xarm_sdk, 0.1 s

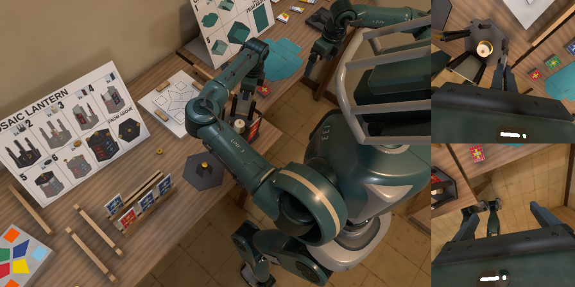R 342 -293 233, 0 0 -100, 0 -100 0, 110. L 449 -65 147, 0 0 -100, 58 -82 0, 5. Base. Camera 18 544 1039, 34 -38 -86, -67 -74 6
right.set_servo_cartesian([342.5, -292.6, 233.0, -180.0, 0.0, 0.0])
right.set_gripper_position(850)
left.set_servo_cartesian([449.0, -65.4, 147.3, -180.0, -0.1, 35.2])
left.set_gripper_position(36)
base.move(0.0, 0.0, 0.0)

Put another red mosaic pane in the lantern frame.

right.set_servo_cartesian([342.5, -292.7, 232.7, -180.0, 0.0, 0.0])
left.set_servo_cartesian([449.8, -65.9, 141.3, -180.1, -0.1, 35.1])
left.set_gripper_position(2)
base.move(-0.1, 0.0, 0.0)
